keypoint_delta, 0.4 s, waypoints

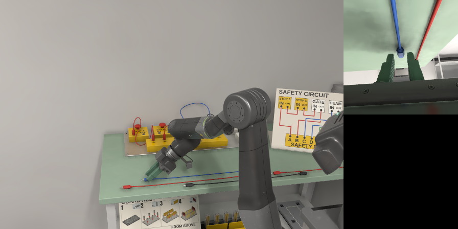R -78 711 962, -70 71 -13, 19 0 -98, 23. Base. Camera 1575, 1 41 91, 100 -2 0

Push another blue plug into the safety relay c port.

R499506500500499499500499499 B500500500
